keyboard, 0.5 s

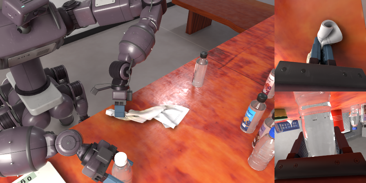R -40 605 331, 84 44 -31, 34 1 94, 55. L -69 676 629, -4 89 -46, -1 46 89, 5. Camera 697, 0 66 75, 100 0 0

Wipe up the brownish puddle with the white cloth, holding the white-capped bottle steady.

R> d1 w1 x6 L> d67 r1 w22 x5
